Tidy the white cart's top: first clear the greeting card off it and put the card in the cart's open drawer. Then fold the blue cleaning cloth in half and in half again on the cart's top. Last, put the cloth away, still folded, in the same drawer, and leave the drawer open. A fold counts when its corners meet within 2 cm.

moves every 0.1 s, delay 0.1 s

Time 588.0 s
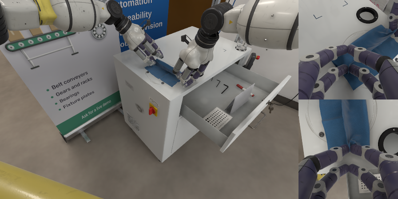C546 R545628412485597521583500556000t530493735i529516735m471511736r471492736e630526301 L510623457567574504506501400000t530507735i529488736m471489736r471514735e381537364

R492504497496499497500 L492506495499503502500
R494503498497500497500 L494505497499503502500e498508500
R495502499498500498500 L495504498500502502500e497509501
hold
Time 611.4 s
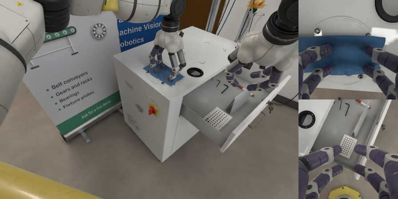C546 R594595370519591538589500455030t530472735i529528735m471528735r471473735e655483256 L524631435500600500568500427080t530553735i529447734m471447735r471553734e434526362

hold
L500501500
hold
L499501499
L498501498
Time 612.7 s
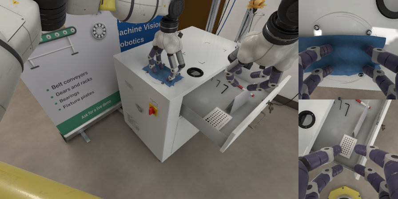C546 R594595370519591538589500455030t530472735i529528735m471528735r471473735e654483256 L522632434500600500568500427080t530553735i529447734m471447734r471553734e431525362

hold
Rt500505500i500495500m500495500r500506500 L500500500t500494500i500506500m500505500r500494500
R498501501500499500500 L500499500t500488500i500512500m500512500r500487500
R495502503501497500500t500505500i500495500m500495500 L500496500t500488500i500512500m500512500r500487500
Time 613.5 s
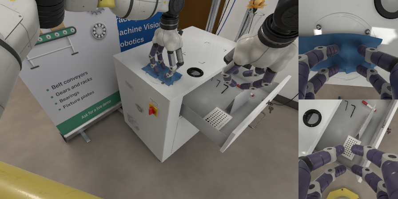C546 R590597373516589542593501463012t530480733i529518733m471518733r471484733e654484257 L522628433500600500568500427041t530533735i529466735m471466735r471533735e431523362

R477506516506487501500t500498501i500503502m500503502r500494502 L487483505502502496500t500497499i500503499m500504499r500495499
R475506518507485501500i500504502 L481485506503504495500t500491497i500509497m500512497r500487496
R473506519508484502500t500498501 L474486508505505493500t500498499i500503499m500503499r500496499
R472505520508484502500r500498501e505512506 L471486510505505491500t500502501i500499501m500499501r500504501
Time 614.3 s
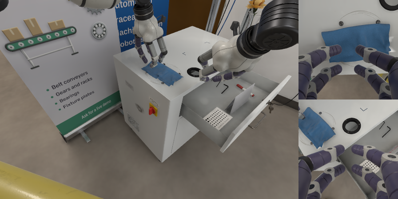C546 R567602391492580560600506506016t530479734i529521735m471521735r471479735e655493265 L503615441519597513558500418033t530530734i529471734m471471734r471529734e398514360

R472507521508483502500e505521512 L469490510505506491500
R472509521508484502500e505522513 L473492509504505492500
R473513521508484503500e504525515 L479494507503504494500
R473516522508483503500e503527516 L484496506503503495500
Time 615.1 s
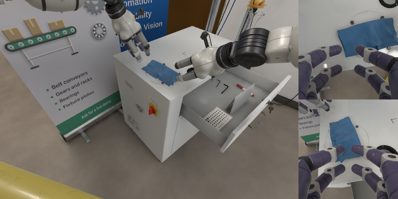C546 R541613409459566563585502553016t530479734i529521735m471521735r471479735e654510279 L487610447536591520548500412033t530530734i529471734m471471734r471530734e368518355

R487511510505492502500e500520510 L497501501
R492507507503495501500e504519506 L498501501501500499500
R497503504502498501500e505514503
Re504506500 L500500500500500500500
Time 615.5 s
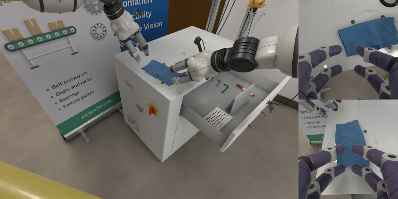C546 R536617413452562562579500562016t530479734i529521735m471521735r471479735e652517284 L486610447537591520547500412033t530530734i529471734m471471734r471530734e366519354

R500500500
hold
R499501501t500494500i500506500m500506500r500494500 L500500501
R495500504t500489500i500511500m500511500r500490500 L497499503500503499500
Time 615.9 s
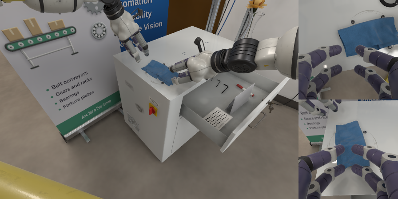C546 R536618414452562562579500561016t530479734i529521735m471521735r471479735e653519284 L486610447537591520547500412033t530530734i529471734m471471734r471530734e366519354

R491500509t500491500i500509500 L495499507500506498500
R484501515499499501500e485505513 L491499514501509497500
R479501519e487517516 L489499517501512497500
R477500522499500501500e485520518 L488498519501514497500
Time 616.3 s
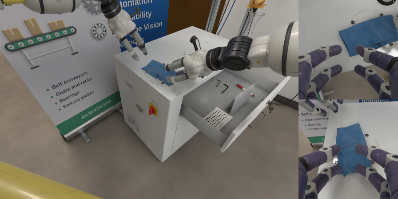C546 R530618418450562561578501562036t530469734i529531735m471531735r471469735e649520288 L484609451541590516537500407033t530530734i529471734m471471734r471530734e365523355

R478500522e481514517 L488499519501514497500
R477499523500501501500e478509516 L487499520501514496500
R477500521500501502500e479510515 L488499519501513497500
R480501522 L489499518501512497500
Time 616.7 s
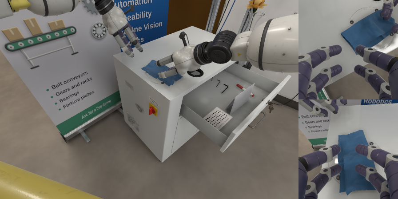C546 R520618428450562560578504562036t530469734i529531735m471532735r471469735e641527296 L479608459548587507516499401033t530530734i529471734m471471734r471530734e366532359

R483504519 L492499515501510498500
R487506515 L493499512501507498500
R491510511 L495499509501505499500
R494511508 L497500507501504500500
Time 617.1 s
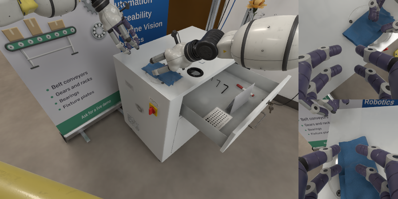C546 R513621435449563559578504562036t530469734i529531735m471532735r471469735e633532301 L475608465553585500501499400033t530530734i529471734m471471734r471530734e373538362

R496511507 L498500505501503500500
R498511504 L499500503
R499509502 L500500501
R500505501 L500500500500500500500
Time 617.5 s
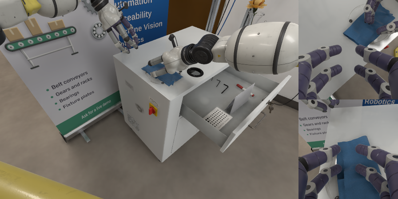C546 R512625437449562560578504562036t530469734i529531735m471532735r471469735e630536304 L475608466553585498497500400033t530530734i529471734m471471734r471530734e376540363

R501504500 L500499500
hold
R500501500
hold
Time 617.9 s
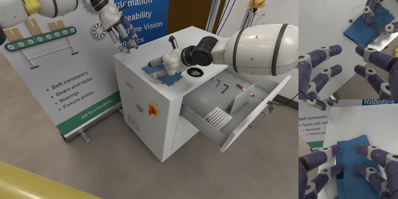C546 R512627437450561561579504562036t530469734i529531735m471531734r471469735e630537304 L474608466553585498497500400033t530530734i529471734m471471734r471530734e376540363

hold
R502501502499500501500t500505500i500494500m500495500r500505500
R504501503
R504501503t500505500i500494500m500495500r500505500
R502501502t500504500i500494500m500495500r500506500
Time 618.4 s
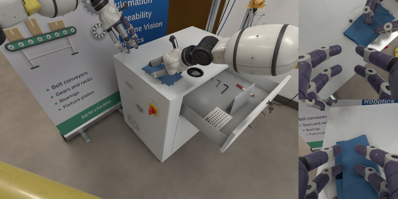C546 R512627438449562560579505562028t530473734i529527735m471528734r471473735e630538304 L474608466553585498497500400033t530530734i529471734m471471734r471530734e376540363

R502501502500500501500t500504500i500494500m500496500r500505500
R503501502499500501500t500504500i500494500m500496500r500506500
R503501502499500501500t500504501i500494500m500496501r500506500
R502501502499500501500t500504501i500494500m500496501r500506500
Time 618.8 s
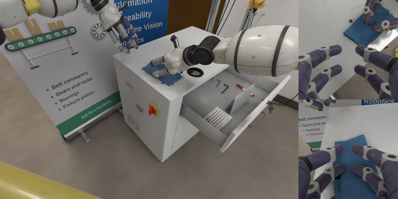C546 R514627439449562560579506562016t530478734i529520735m471522734r471479735e631540304 L474608466553585498497500400033t530530734i529471734m471471734r471530734e376540363

R503501503t500505500i500494500m500496501r500506500
R503501503499500502500t500506500i500494500m500495500r500506500
R503501503499500502500t500506500i500494500m500495500r500506500
R504501503499500502500t500506500i500494500m500495500r500506500
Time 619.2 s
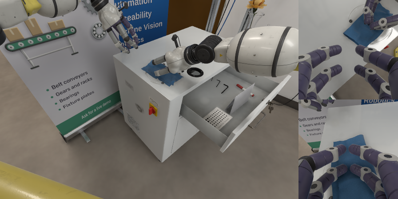C546 R515627440448562559578508562003t530484735i529513735m471516735r471486735e632543304 L474608466553585498497500400033t530530734i529471734m471471734r471530734e376540363

Rt500506499i500494499m500495500r500506499
Rt500507499m500495500r500506499
Rt500507499m500494500
Rm500494500r500505499
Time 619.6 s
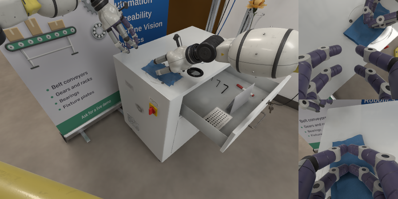C546 R516627441447561558578509562000t530489736i529510736m471512735r471490736e633545304 L474608466553585498497500400033t530530734i529471734m471471734r471530734e376540363

Rt500505498m500496498r500505498
Rt500509496i500486495m500489495r500513495
Rt500514494i500479491m500482492r500521491
Rt500518492i500474488m500477489r500525488
Ri500474488
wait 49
R501496498
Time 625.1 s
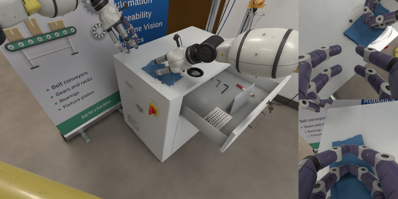C546 R516627441447561558578509562000t530491736i529510736m471511735r471491736e634545304 L474608466553585498497500400033t530530734i529471734m471471734r471530734e376540363

R503490496
R504486495
R503487496e504492497
R501493498e502495498
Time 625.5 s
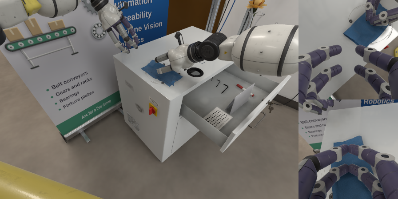C546 R517623439447561559578509561000t530491736i529510736m471511735r471491736e635543303 L474607466553585498497500400033t530530734i529471734m471471734r471530734e376540363

R500498499e501498499
R500500500t500500499i500499499m500499500r500499499e500500500
Rt500499499i500500499e500503501
Ri500500498m500500499
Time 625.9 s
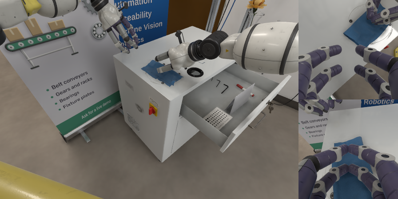C546 R517621439447561558578509561000t530489736i529511736m471511736r471489736e636541302 L474608466553585498497500400033t530530734i529471734m471471734r471530734e376540363

Rt500501498i500498498m500499498r500502498
Rt500503498i500496498m500496498r500504498 L500500500
Rt500504498i500494498m500494498r500505498
R501501499t500503499m500495498r500505498
R502500495t500500499i500499499m500499499r500501499
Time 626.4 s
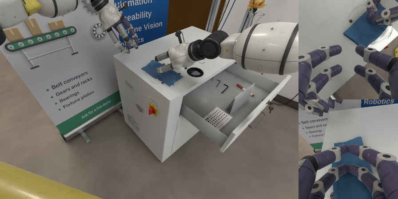C546 R517621439447561558578509562000t530489735i529511735m471511735r471489735e636542302 L474607466553585498497500400033t530530734i529471734m471471734r471530734e376540363

R504500489501500499500t500493499i500506499m500506499r500494499e504485495
R507500482502500497500t500489500i500511500m500511500r500489500
R510500476503500496500i500510500
R511500473503500495500
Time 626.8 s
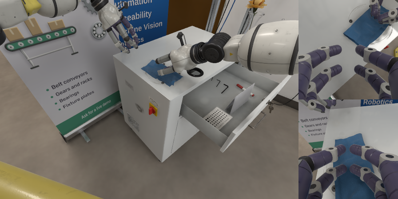C546 R520621433448561560579506561012t530480734i529518735m471518734r471481734e638535300 L474607466553585498497500400033t530530734i529471734m471471734r471530734e376540363

R511501473502499495500t500499500i500502500r500499500
R510504475501500496500
R509507480501500497500t500501500
R507509486i500499500m500499500r500501500
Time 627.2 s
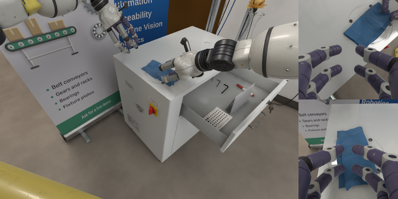C546 R524622422452561563579498561018t530478734i529522735m471522735r471478735e643526294 L474607466553585498497500400033t530530734i529471734m471471734r471530734e375540363

R505510492t500501500
R503510496
R501508499
R500505500
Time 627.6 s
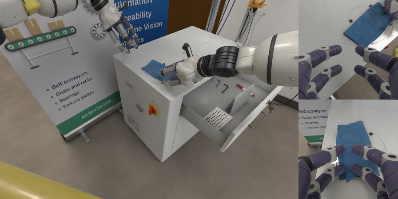C546 R526626419452561563579498562016t530479734i529521735m471521735r471479735e647530292 L474607466553585498497500400033t530530734i529471734m471471734r471530734e375540363

R500503500
R500502500
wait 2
R501502501t500498500i500502500m500502500r500497500
Rr500496500
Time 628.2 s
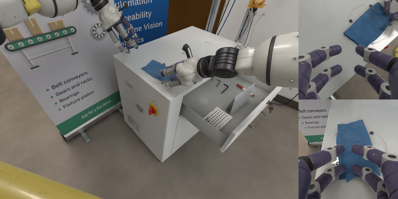C546 R526627419452561563579498562016t530479734i529521735m471521735r471480735e648531293 L474607466553585498497500400033t530530734i529471734m471471734r471530734e376540363

R501501501r500496500
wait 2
R500501500
Rt500505500i500495500m500495500r500502501
R501501501r500503501
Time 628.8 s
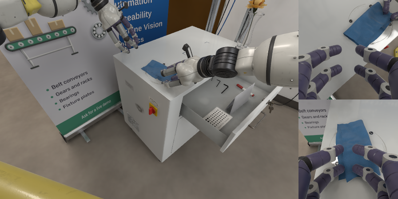C546 R527627419452561563579498562019t530477734i529523735m471523735r471477734e647530293 L474607466553585498497500400033t530530734i529471734m471471734r471530734e376540363

R503501502t500505500i500495500m500495500r500504500
R504502503t500505500i500495500m500495500r500505500
R503501503t500505500i500495500m500495500r500505500
R503500503499500500500t500505500i500495500m500495500r500505500e496492500
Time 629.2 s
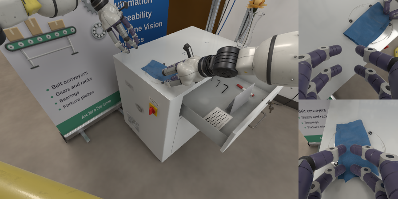C546 R528627420452561563579498562005t530485734i529516735m471516735r471481735e647530292 L474607466553585498497500400033t530530734i529471734m471471734r471530734e376540363

R503499503499500501500t500505500i500495500m500495500r500505500e495489500
R503498502499500501500t500505500i500495500m500495500r500506500e497491499
R502497501t500505500i500494500m500495500r500505500
R502498501t500506500i500493500m500494500r500506500
